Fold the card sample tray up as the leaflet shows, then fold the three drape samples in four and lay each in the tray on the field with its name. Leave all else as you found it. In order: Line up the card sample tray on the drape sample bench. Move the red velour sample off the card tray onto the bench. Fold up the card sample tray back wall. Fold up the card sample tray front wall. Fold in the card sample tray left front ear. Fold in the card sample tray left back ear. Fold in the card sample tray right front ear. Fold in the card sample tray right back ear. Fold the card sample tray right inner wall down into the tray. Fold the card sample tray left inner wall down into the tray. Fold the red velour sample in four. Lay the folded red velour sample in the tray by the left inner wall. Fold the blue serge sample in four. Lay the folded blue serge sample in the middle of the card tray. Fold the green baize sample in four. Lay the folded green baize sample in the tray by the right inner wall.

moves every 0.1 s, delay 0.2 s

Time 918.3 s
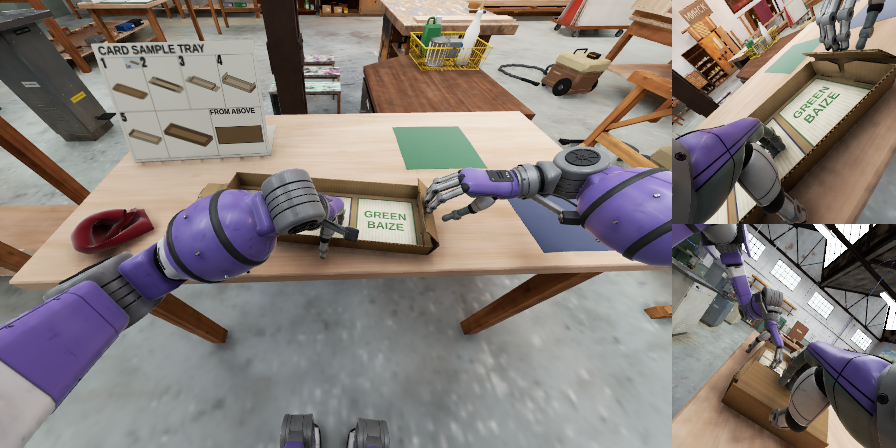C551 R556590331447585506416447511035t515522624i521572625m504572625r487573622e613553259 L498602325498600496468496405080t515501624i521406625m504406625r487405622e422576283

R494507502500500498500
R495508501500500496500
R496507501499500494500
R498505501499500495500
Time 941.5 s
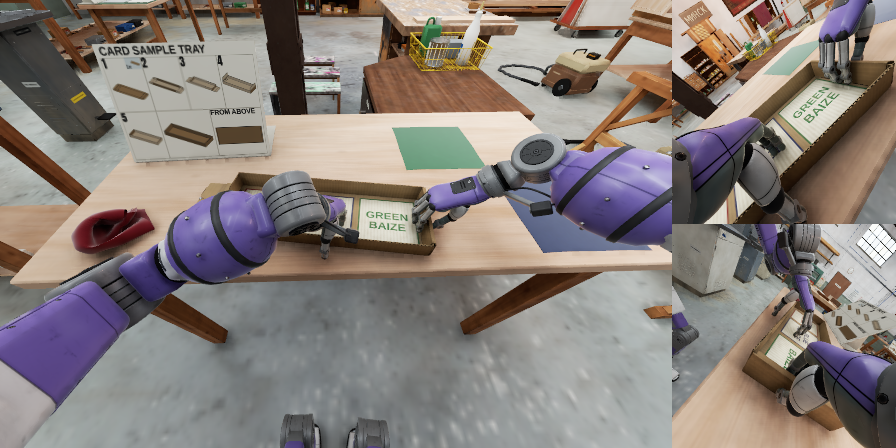C551 R557603332493600501401493512007t518549620i522571628m504571628r486570625e612547265 L499603325499600497466497406081t515501624i521406625m504405625r487405622e422577283

Rr501492499
hold
Rr501492500
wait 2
R502504501499501501500 L497512500
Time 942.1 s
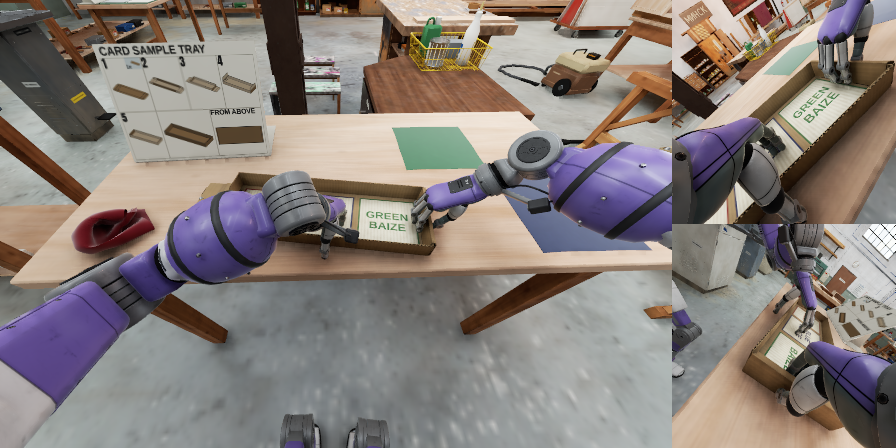C551 R556603332495600501401495512007t518549620i522571628m504571628r486570626e612546266 L499603325499600497466497406081t515501624i521406625m504405625r487405622e422577283

R503504501500501504500 L497513500
R504503501500501505500 L497514499m498500502
R504502501500501506500
R504501501500501506500
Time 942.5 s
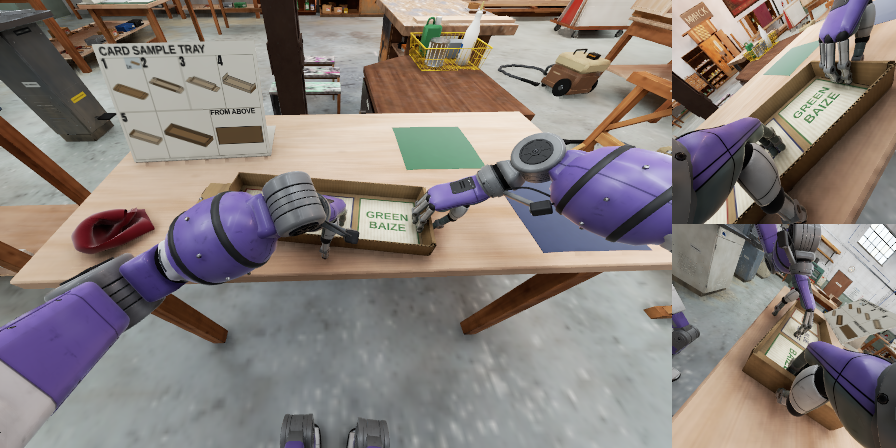C551 R557603332490599502401490512006t518550620i522571628m504571628r486570627e612547264 L499603325499600497466497406080t515501624i521406625m504406625r487405622e422577282

R504500501500501506500r501492499
R504500501500501506500
R505499501500501507500m500493499 L496513499
R505498501501501507500t503514492r501492499
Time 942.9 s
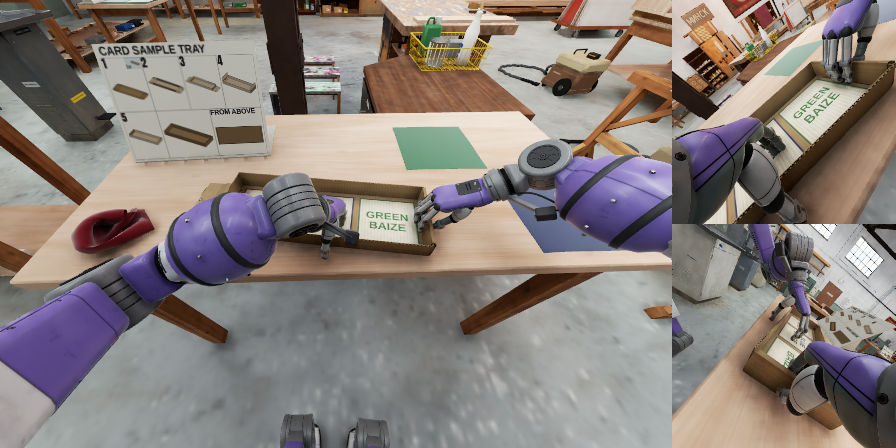C551 R557603331481598502403481512003t518552619i522570628m504570628r486570627e613549263 L499603325500600498467498406080t515501624i521406625m504406625r487405622e422577282

R505498501501501507500m500493500 Lm498499503
R506497501501501507500r501492499
R506497501501501507500 Lm497498503
hold
